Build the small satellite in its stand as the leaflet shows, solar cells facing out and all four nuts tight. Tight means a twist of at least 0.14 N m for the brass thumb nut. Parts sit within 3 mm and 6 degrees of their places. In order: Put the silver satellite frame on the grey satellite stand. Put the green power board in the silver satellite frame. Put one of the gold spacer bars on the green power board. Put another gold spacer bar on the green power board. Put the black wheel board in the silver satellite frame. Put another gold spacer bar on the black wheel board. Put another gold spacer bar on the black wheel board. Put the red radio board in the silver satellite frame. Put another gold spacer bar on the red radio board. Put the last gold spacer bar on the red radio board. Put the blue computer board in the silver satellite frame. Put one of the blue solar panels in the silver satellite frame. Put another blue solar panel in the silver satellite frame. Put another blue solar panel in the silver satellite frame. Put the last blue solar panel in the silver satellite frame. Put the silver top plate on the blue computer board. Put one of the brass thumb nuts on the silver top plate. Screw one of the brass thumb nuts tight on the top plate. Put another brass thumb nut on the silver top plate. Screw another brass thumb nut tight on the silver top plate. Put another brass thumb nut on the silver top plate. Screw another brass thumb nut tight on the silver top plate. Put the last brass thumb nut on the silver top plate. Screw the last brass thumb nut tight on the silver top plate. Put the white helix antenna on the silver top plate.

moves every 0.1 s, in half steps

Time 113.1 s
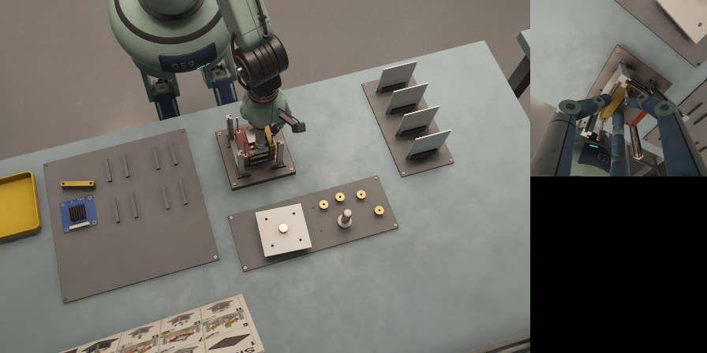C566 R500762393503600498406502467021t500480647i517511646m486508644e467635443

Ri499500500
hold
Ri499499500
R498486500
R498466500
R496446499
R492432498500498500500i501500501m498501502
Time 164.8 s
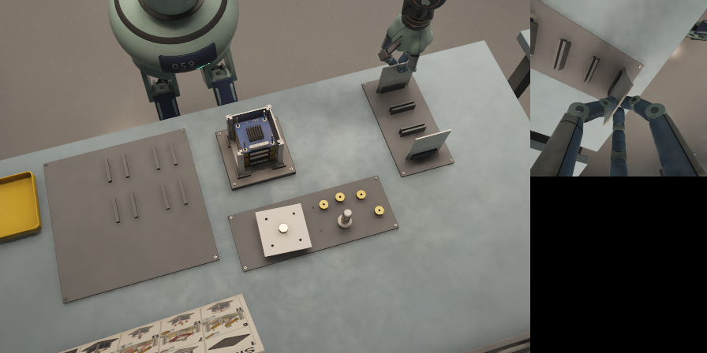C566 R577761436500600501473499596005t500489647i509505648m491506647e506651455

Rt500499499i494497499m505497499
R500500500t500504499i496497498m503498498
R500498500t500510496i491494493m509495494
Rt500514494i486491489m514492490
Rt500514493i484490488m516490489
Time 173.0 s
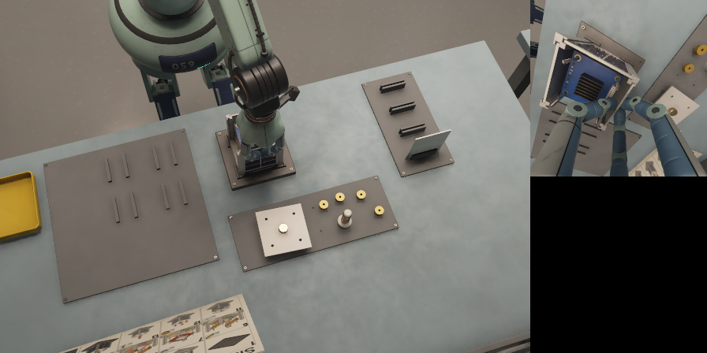C566 R498757380499600500526500403008t500488645i509507647m490507646e467638438

Rt500490502i506502500m495501500
Rt500490502i502500500
Rt500490503
Rt500489503
Rt500489504
Rt500489505
Rt500489505
Rt500488505
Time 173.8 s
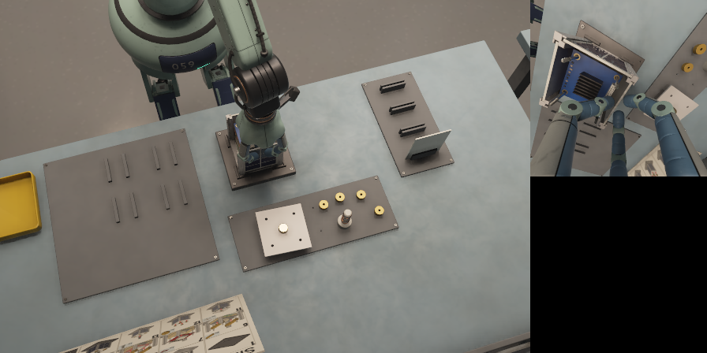C566 R498757380499600500526500403017t500485644i515508647m485508646e467638438

R499500504t500488505
R499484504t500487505
R503464505500498500500t500489505
R516450501500486500500t500503500
R531448500500472500500t500510498
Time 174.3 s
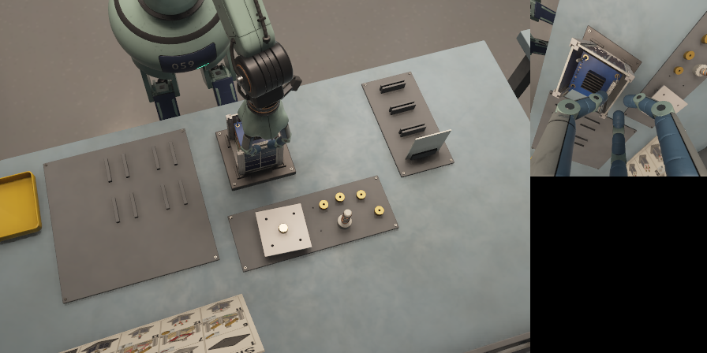C566 R500749380499600500533500406023t500475649i515508647m485508646e466636441

R554464503502448500500t500510497
R578486506502424500500
R592502511500410498500
R597506514500402498500
R599508515500400500500
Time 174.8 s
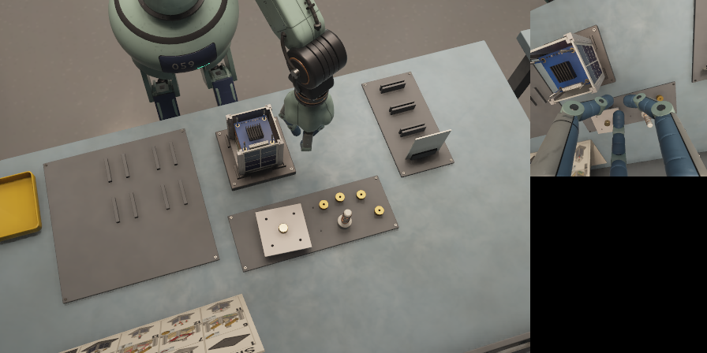C566 R523746383499600500591501458018t500483647i515508647m485508646e474638440

R603510513500398500500
R601510513502400498500
R599508515502398498500
R600506513500398498500
R603508513500398498500
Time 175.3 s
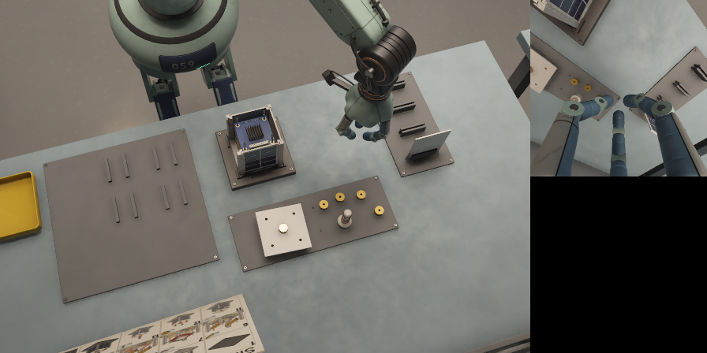C566 R551748386499600500586501551018t500483647i515508647m485508646e489648437

R603512513500402498500
R607514514500400498500
R605512514500400498500
R599508515500404498500
R583508511501414496500
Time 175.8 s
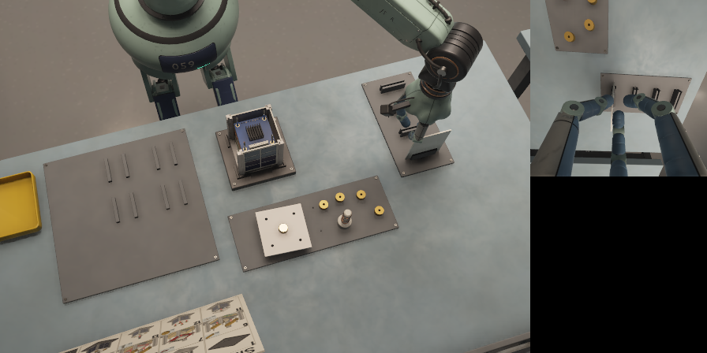C566 R580751390499600501510500600018t500483647i515508647m485508646e508665435

R570510508501428496500
R552510505498446498500
R538508504498462498500
R520506502500480498500
R506502501500494500500
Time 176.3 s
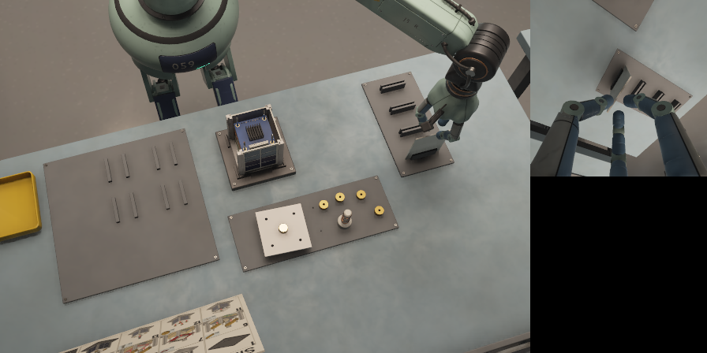C566 R590753391500600501472499596018t500483647i515508647m485508646e516678435

hold
hold
R498518498t500495500i504503500m496502500
R498536498500502498500t500494500i505503500m495503500
R498536500i505503500
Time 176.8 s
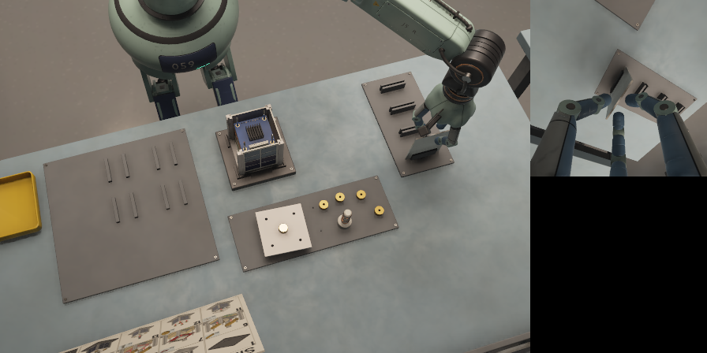C566 R590758391500600501473500596026t500478647i518510646m482510646e517679435

R498528500498502500500
R498516500
R498506502500500500500
hold
hold
Rt500506500i496498500m504498500
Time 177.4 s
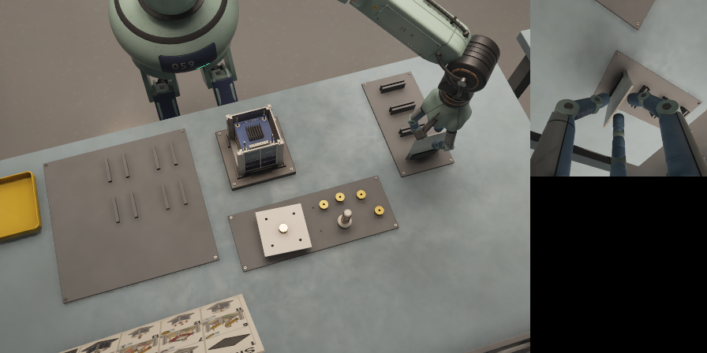C566 R589761391500600500473500596030t500477647i520511647m480511646e517679434

hold
Rt500506500i496498500
Rt500506500i496497500m504498500
Rt500506500i496497500m504498500
Rt500506500i496497500m504498500
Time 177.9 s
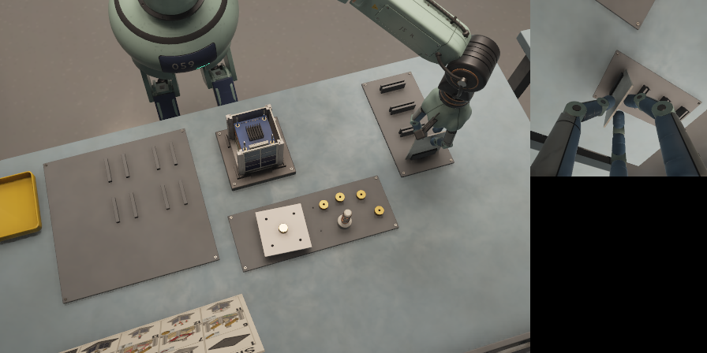C566 R589761391500600500473500596015t500486647i514508647m486508646e517679434

Rt500506500i495498500m504497500
Rt500506500i495498500m504497500
Rt500501499i497499500m504497500
Rt500500499i500500499m505497500
Rm506496499
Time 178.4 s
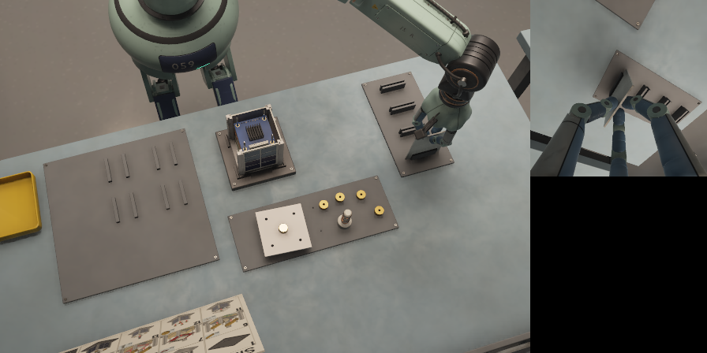C566 R590761391500600500473500596007t500490647i510507647m490506647e517679434

Rt500503499i498498499m502498499
Rt500508496i492494496m506495495
Rt500513493i486491492m511492491
Rt500515492i485490490m515490489
R500498500i487491492m513490491
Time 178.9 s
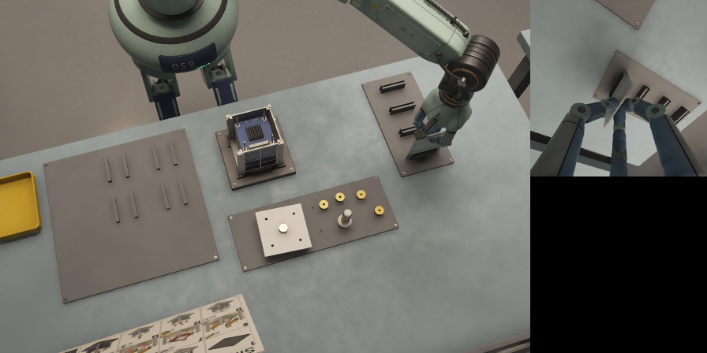C566 R589761391500600500473500596001t500491646i506505645m494505645e517679434

R496480499500504500500i488491492m512490491
R490460500500512500500t500513493
R475448501500530500500i489490492m511489492
R459446500500550500500
R444456496502572500500
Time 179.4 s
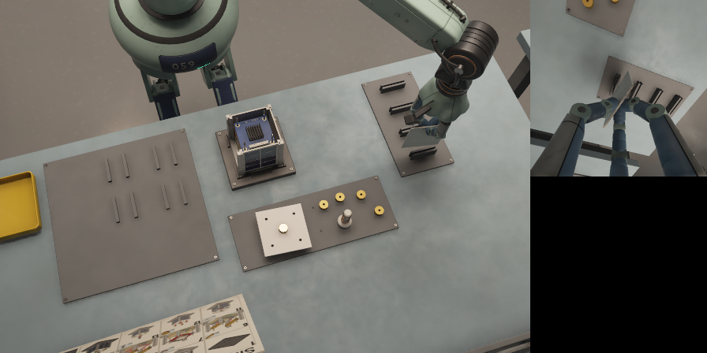C566 R584751391501600499496501600000t500491647i506505645m494505645e511669436

R436466495502586498500i487491491m514491491
R427470495502592500500
R425470499502592500500
R425468499502596500500
R429470497502594500500
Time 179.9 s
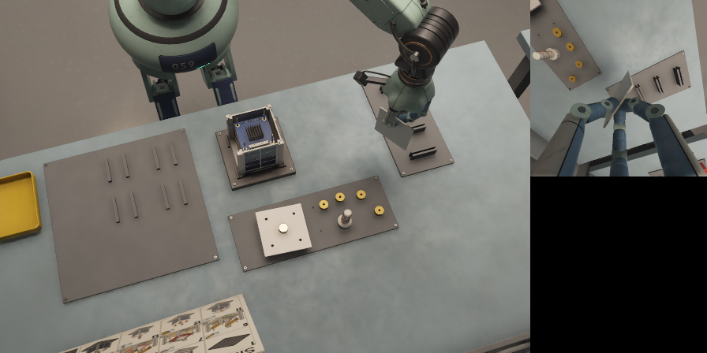C566 R565742390502600500573499568000t500491646i506505645m494505646e496652438

R425470497504594501500
R422470500504594501500
R422470500504596501500
R427472499504594501500
R429474497504592503500
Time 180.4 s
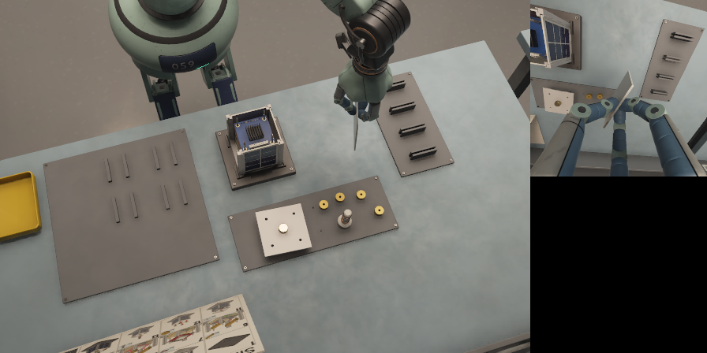C566 R544734390503600501599497484000t500491646i506505645m494505646e481640443

R425474499504594503500
R425472499502594500500
R425470499502594500500
R425476499504594501500
R425486497504596501500
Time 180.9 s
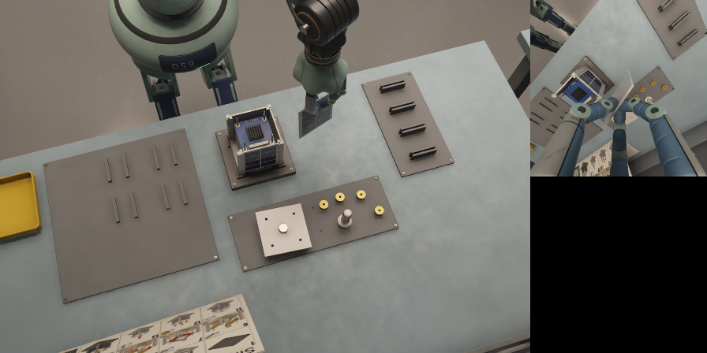C566 R523727390504600500549499413000t500491646i506505645m494505645e468632450

R427492495504594503500
R427494495504596503500
R426498495504596501500
R423500496504596501500m513490490
R423500496504596501500
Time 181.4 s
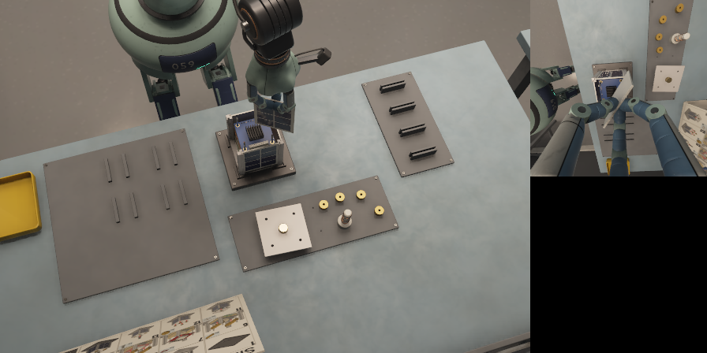C566 R502726389504600501461502408000t500491647i506505645m494505645e458628456

R423500496504594501500
R431502498504586503500
R441504498504576503500
R455508499504558501500m513491491
R467512499502542500500
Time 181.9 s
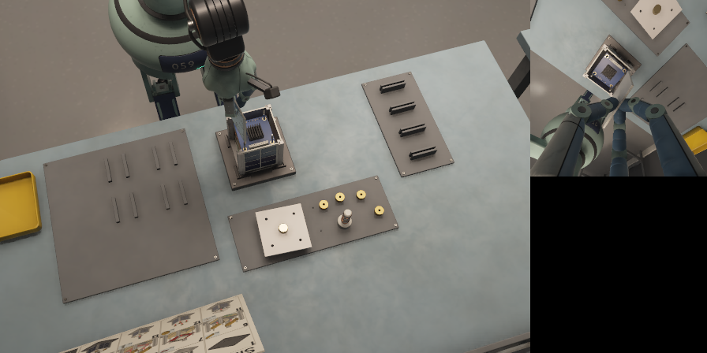C566 R485727389505600502408505461000t500491647i506505645m494505645e454627460

R484522499500526502500
R494532499500514502500
R498522498
hold
hold
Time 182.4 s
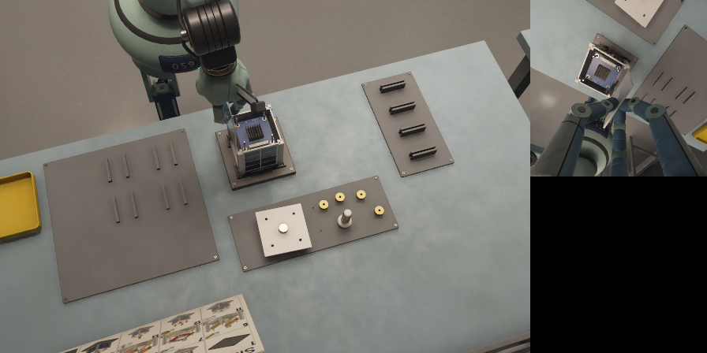C566 R482732388504600501404504473000t500491647i506505645m495505645e454627459

hold
R504504503500500498500
R504506503499500494500
hold
hold
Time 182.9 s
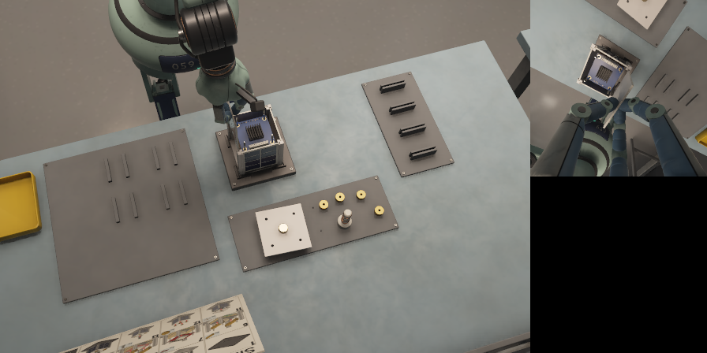C566 R483733389507600501404507473000t500491647i506505645m495505645e454627459

hold
R500502498
R502504498
R502506500500498500500
R502508500
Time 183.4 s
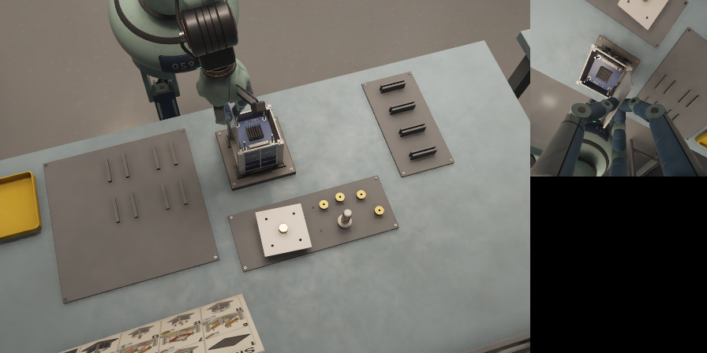C566 R483734388507600501404507472000t500491647i506505645m495505645e454627459

R502508500
R502510500
R502510500
hold
hold
R500502500
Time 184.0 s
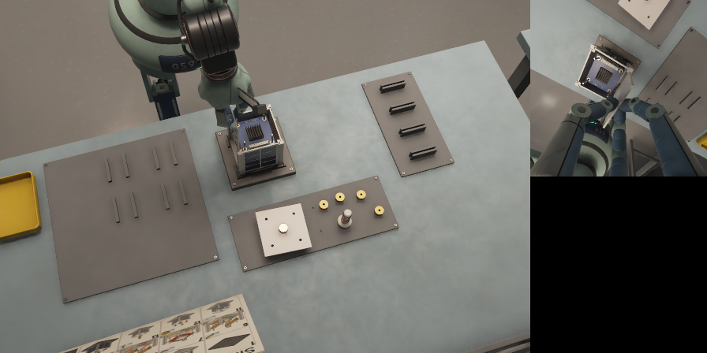C566 R484736388507600501404507472000t500491647i506505645m495505645e454627458

R500516498
R498534498
R498546500
R498552500
R500554500
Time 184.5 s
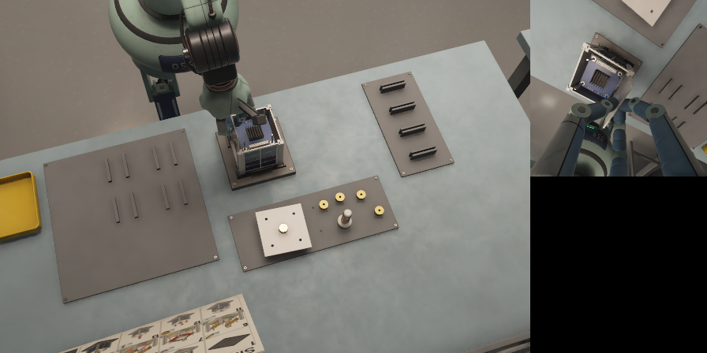C566 R483745388507600501404507472000t500491647i506505645m495505645e456629452

R500552500
R500546502
R500538502
R500526500
R500518500
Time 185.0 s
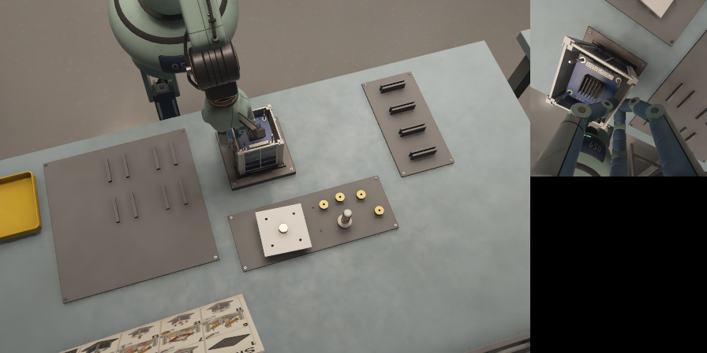C566 R483757388507600501404507472000t500491646i506505645m495505645e459632445

hold
hold
R502500500
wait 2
Rt500508495i492494494m508493494
Rt500499498i501499499m498499498
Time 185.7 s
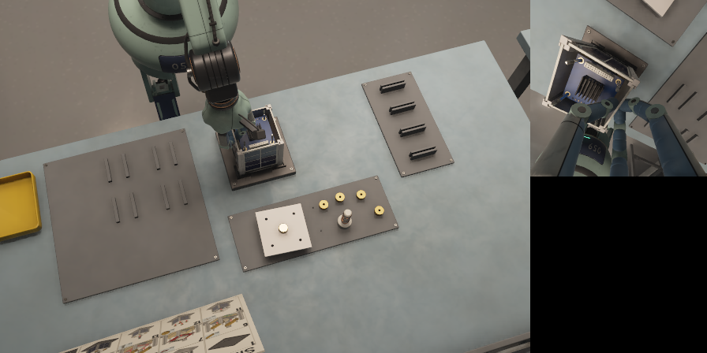C566 R483758388507600501404507472001t500491646i506506645m494506645e459633445

Rt500493500i508502501m492502501
Rt500492501i508503502m491503502
Rt500493501i509502502m491502502
R500500500t500497500m493502501
Ri502500501m498500500
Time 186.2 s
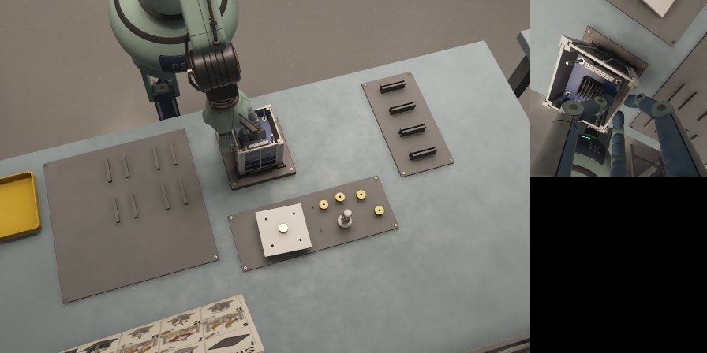C566 R483758388507600501404507472019t500483646i515508647m484509647e459633445

R500498500t500501500m501500500
R500488500i499500500
R500476500
R498464502
R498460502
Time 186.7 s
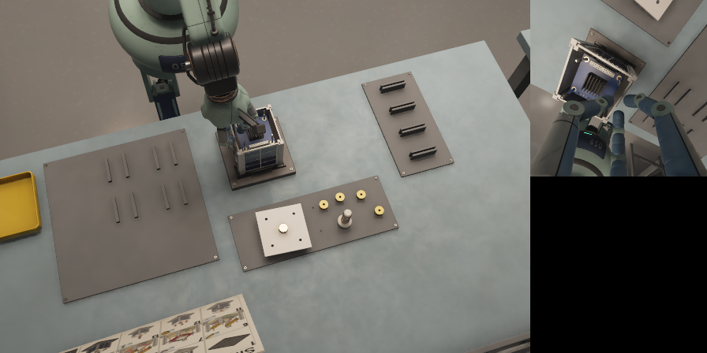C566 R483752389507600501404507472017t500484647i515508647m485508647e458631448

R500474502
hold
hold
hold
R507490487500488500500t500494500i505503500m495503500
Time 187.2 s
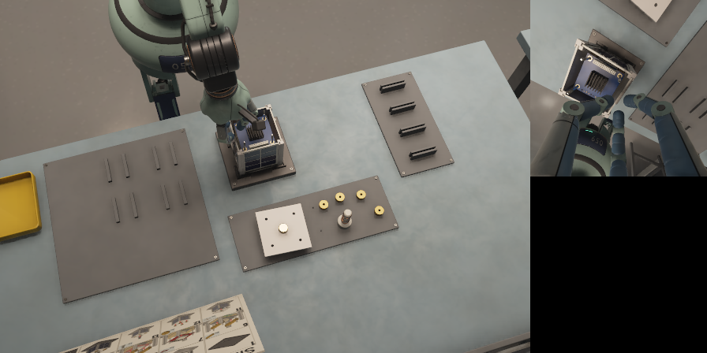C566 R483749388507600501404507471018t500484647i515508647m485509647e457630450

R518482471498470502500t500482500i515509500m485509500
R532486454495448503500t500473500i525514500m475514500
R541494439495430503500t500465500i531518500m469518500
R550494427495414503500t500462500i534520500m466520500
R553492421495408503500t500469499i529517499m472517499
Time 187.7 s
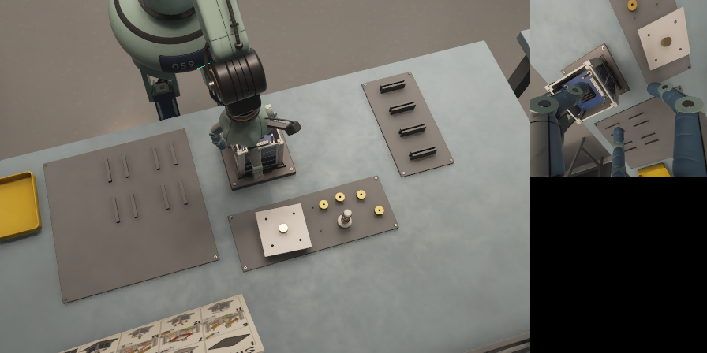C566 R494746372504600500439503420106t500438648i552530648m448530648e462635441

R552494427497414504500t500481499
R544500436498426502500
R535508452498440502500
R526520463498454502500
R521546470498462502500m499500500
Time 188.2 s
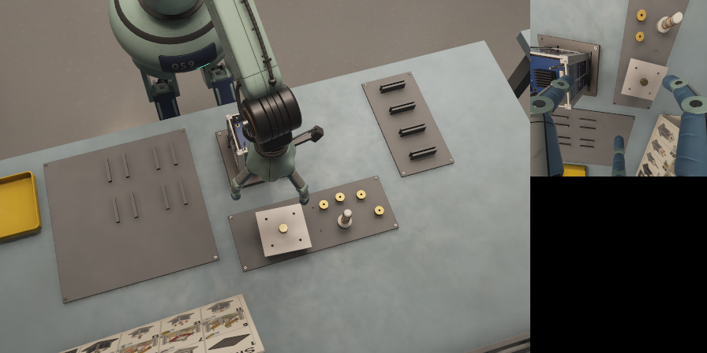C566 R504749358501600501495501400134t500425646i565538647m436538646e470645428

R516568473498466500500
R515576475498472500500
R515574477498476500500
R512562484498482500500
R506546489500488500500
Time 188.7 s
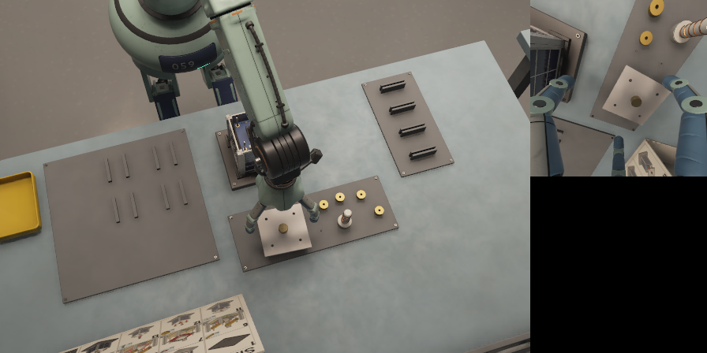C566 R507768352500600501519501402134t500425646i565538647m435538646e475657418

R503524495
R500508498498498500500
hold
hold
R502518502
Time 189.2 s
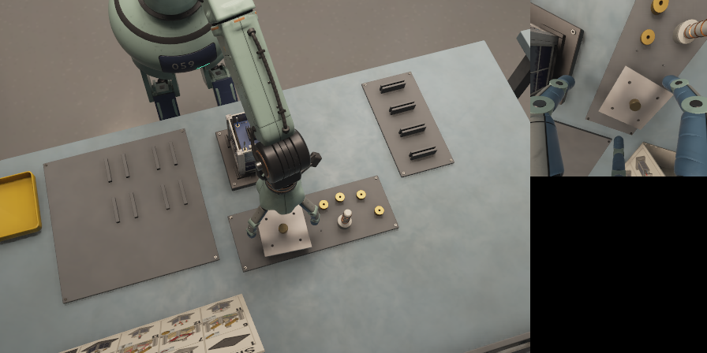C566 R507770351500600500520500402134t500425646i565538647m435538646e476658416

R502536502500502502500
R502538502
R502530502
R500516502
hold
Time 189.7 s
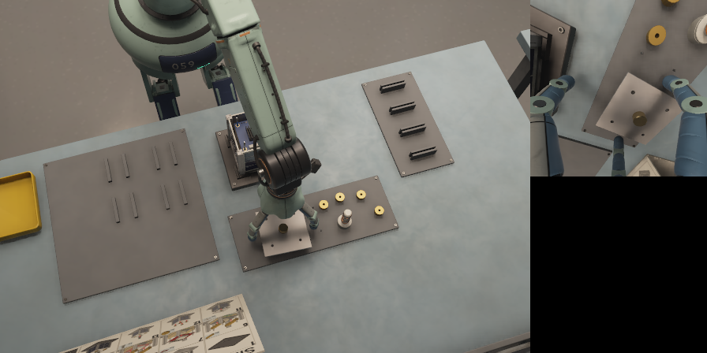C566 R508778352499600500520500402134t500425646i565538647m435538646e478662414

R500500500
hold
Rt500507500i495497500m505497500
Rt500513500i490494500m511494500
R502500500i490494500m511494500
Rt500507500i490494500m510494500
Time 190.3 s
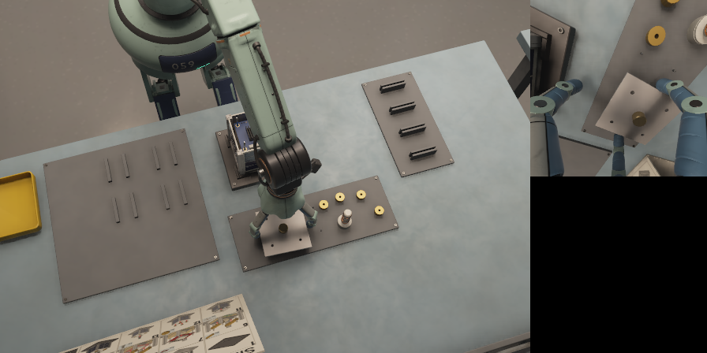C566 R508778352499600500520500402113t500437646i557532646m444532646e478662414

Rt500504500i501500500m500499500
Rt500504500i501501500m500501500
Rt500494501i495499501m505499501
Rt500498501i488494501m512494501
Rt500504501i481490500m518490500
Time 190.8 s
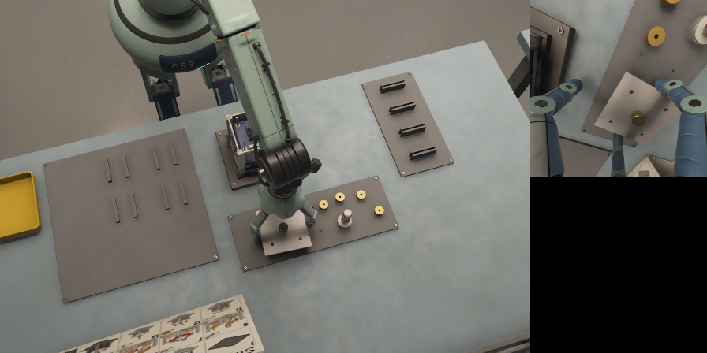C566 R508778352499600500520500402111t500436647i556530647m445530647e478662414

Rt500511501i478489500m521489500
hold
hold
hold
hold
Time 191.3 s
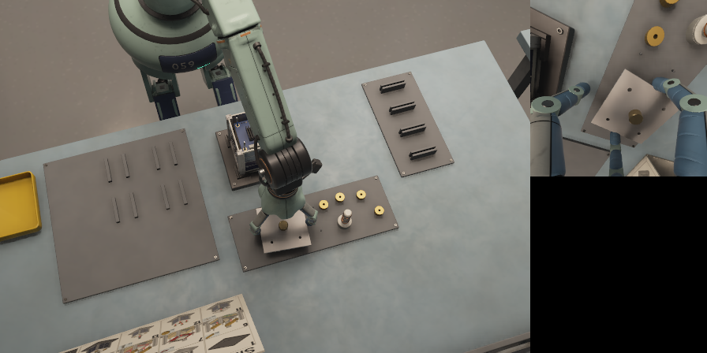C566 R508778352499600500520500402101t500446648i556527647m446524647e478662414

Ri479493500
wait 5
R498482502
R497458504
R494432509t500499500i479494500
R492414517500498500500i480495500m519497500
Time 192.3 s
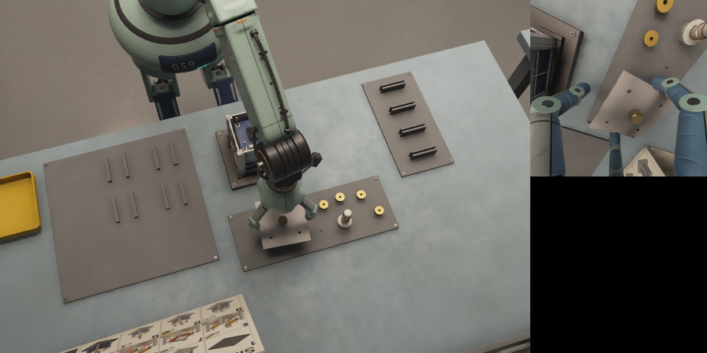C566 R507769353500600500520500402100t500446648i556525647m446523647e476657417

R488404528
R482398537502498500500m518497500
R480410545502498500500t500499500i481496500
R479432553500498500500m518498500
R474456566500496500500i481497500m517498500
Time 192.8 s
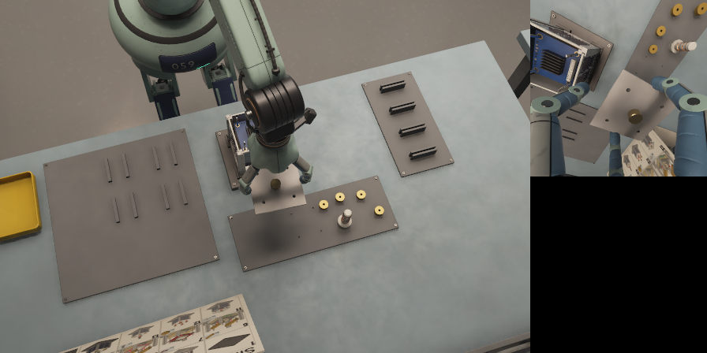C566 R503746364500600499522499402101t500445648i556525647m446523647e469642433

R465474581502496500500
R456488593502496500500i481496500m518498500
R453496598502496500500
R459500589502496500500m518497500
R466506573502496500500i480496500
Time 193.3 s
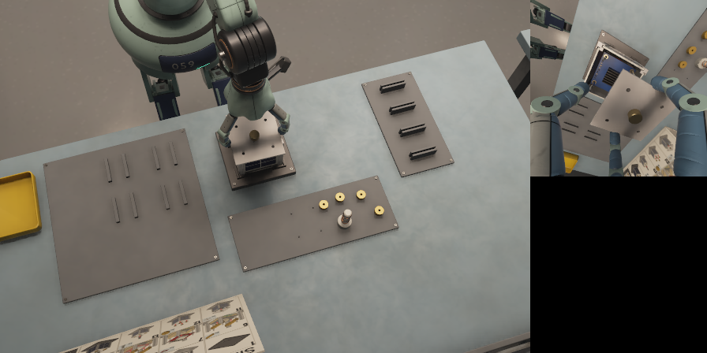C566 R492742388500600499526499403101t500445648i556525647m446524647e459630452

R479512551
R487516534502498500500
R494510519
hold
R500500500
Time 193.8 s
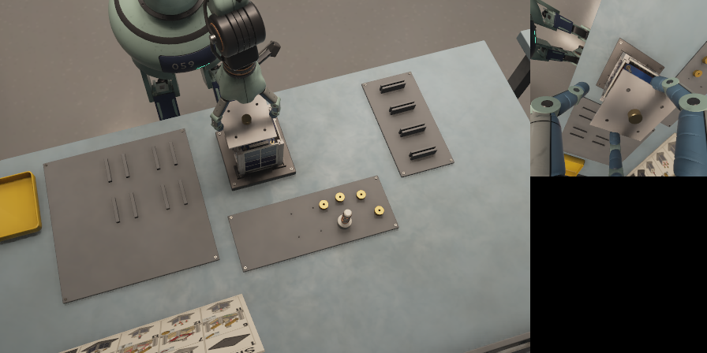C566 R489745397500600500527500404101t500445648i556525647m446523647e457628457

hold
hold
hold
R504502501496500499500
R509502504494500499500
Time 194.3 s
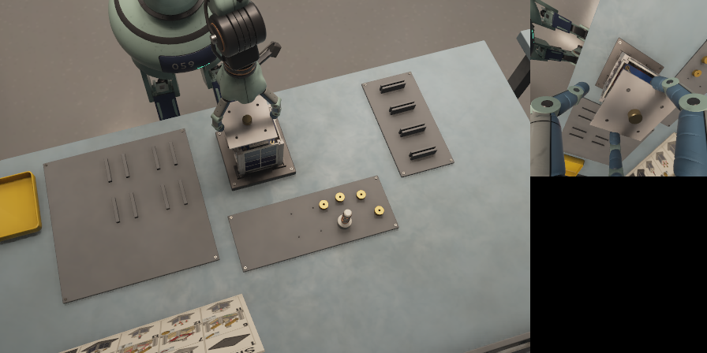C566 R489745397500600499527499404101t500445648i556525647m446523647e457628457

R511502506494498499500
R511502504492498498500
R509504504492500498500
R509504506494500499500
R507504504494498499500
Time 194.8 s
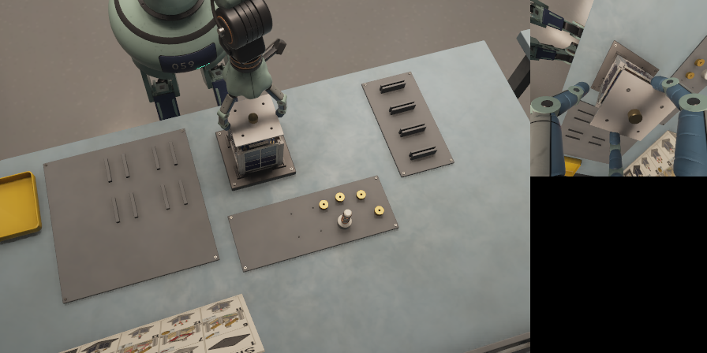C566 R492746398501600493528492404101t500445648i556525647m446523647e457627459

R504504501
R500506500
R500510500
R500510500
R500510500
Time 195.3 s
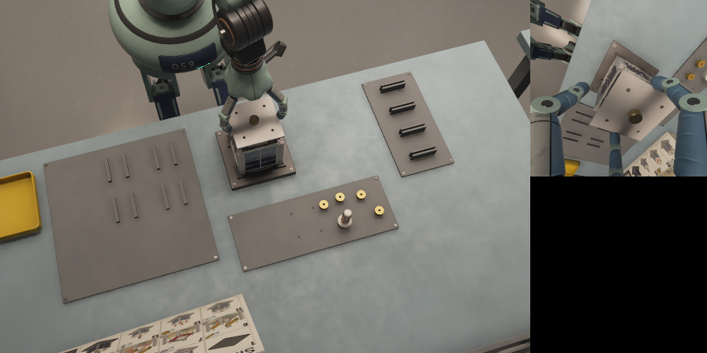C566 R493749398502600492529492405101t500445648i556525647m446523647e457628458

R500510500
R500510500
R500510500
R500510500
R500510500
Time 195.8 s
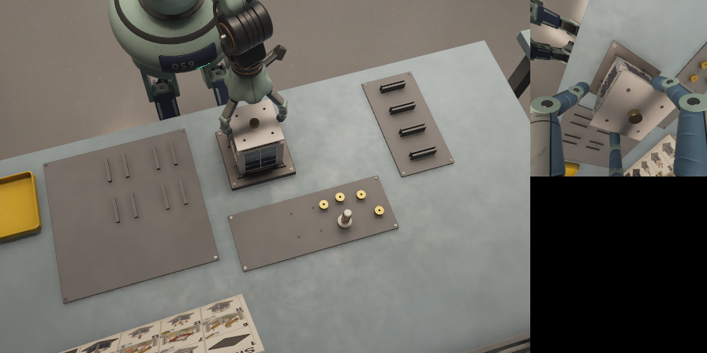C566 R493752398502600492529492405101t500445648i556525647m446523647e459628456

R500512500
R500512500
R500512500
R498512500
R498510500
